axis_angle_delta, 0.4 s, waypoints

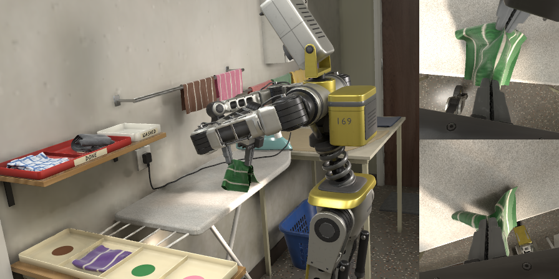R 442 -50 981, -21 3 -98, -13 -99 0, 2. L 350 -38 984, 24 -3 -97, -10 -99 0, 2. Base. Camera -519 1482 1513, 55 -80 -24, -84 -54 -10

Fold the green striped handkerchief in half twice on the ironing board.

right position: -1.8 -1.2 2.6; rotation: -0.09 0.03 -1.00 9.1; gripper: 0.0
left position: -1.3 0.4 2.9; rotation: -0.07 0.04 -1.00 9.0; gripper: 0.0
base: -0.1 0.0 0.0
